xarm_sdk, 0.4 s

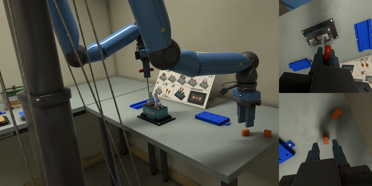R 435 -394 858, 0 0 -100, -54 -84 0, 34. L 405 53 1015, 0 -1 -100, 67 74 -1, 16. Base. Camera -410 -699 1238, 68 68 -27, 68 -72 -10
right.set_servo_cartesian([434.7, -393.6, 857.8, -179.9, -0.1, -33.0])
right.set_gripper_position(306)
left.set_servo_cartesian([404.8, 53.4, 1014.8, -179.7, 0.2, 138.1])
left.set_gripper_position(141)
base.move(0.0, 0.0, 0.0)

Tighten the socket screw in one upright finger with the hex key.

left.set_servo_cartesian([405.2, 53.3, 1012.2, -179.7, 0.2, 138.7])
left.set_gripper_position(79)
